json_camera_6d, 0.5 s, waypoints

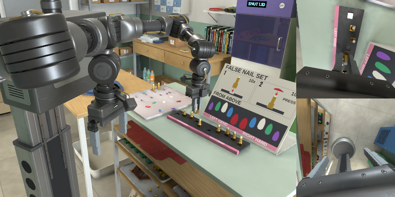R -103 113 719, 1 92 40, -49 35 -80, 110. L 230 49 1242, 0 91 41, 83 -23 51, 17. Base. Camera 1489, -1 -92 -40
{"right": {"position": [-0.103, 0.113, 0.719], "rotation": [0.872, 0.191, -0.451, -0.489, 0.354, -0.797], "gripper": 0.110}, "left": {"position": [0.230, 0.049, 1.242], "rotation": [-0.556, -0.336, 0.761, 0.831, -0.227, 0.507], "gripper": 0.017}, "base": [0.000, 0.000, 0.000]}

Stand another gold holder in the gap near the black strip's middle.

{"right": {"position": [-0.103, 0.113, 0.718], "rotation": [0.872, 0.192, -0.450, -0.489, 0.355, -0.797], "gripper": 0.110}, "left": {"position": [0.278, 0.110, 1.188], "rotation": [-0.620, -0.315, 0.718, 0.784, -0.256, 0.565], "gripper": 0.009}, "base": [0.000, 0.000, 0.001]}
